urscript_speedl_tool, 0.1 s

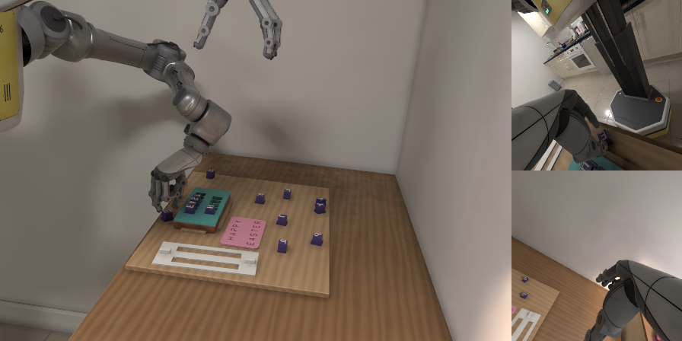R -24 110 931, 0 100 0, 96 0 -27, 104, tips 9 -10 133, 25 112 135, 7 113 135, -11 113 131. L -169 539 1233, 0 100 0, 75 0 66, 14, tips 15 -29 134, 17 -72 135, 7 -47 80, -11 -44 71. Base. Camera 1431, 3 33 94, 100 -9 0

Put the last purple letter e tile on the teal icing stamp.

speedl(in_tool([0.000, 0.000, 0.000, 0.00, 0.00, 0.00]), a=5) # right
rq_move(0) # right
set_thumb([0.000, 0.000, 0.000]) # right
set_index([0.000, 0.000, 0.000]) # right
set_middle([0.000, 0.000, 0.000]) # right
set_ring([0.000, 0.000, 0.000]) # right
speedl(in_tool([-0.001, 0.002, 0.026, 0.00, 0.00, 0.00]), a=5) # left
rq_move(220) # left
set_thumb([0.000, 0.000, 0.000]) # left
set_index([0.000, 0.000, 0.000]) # left
set_middle([0.000, 0.000, 0.000]) # left
set_ring([0.000, 0.000, 0.000]) # left
set_base([0.000, 0.000, 0.00])
